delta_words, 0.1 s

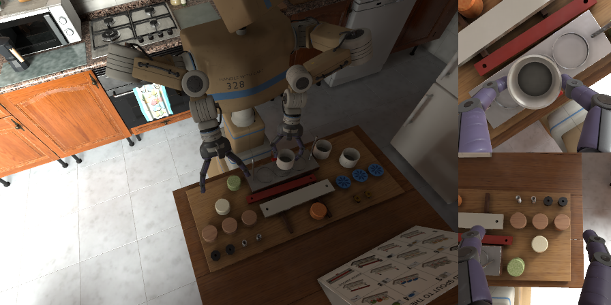R -63 704 382, 19 84 -50, -94 0 -35, 126, tips 0 -74 146, 0 74 147. L 163 847 561, -8 91 -40, -98 0 20, 61, tips 0 39 146, 0 -38 147. Base. Camera 963, -6 82 57, 100 7 0

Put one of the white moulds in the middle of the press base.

R right 0 tipaway 0t500500500i500500500 L right 1 away 1 close 15t500484497i500523495
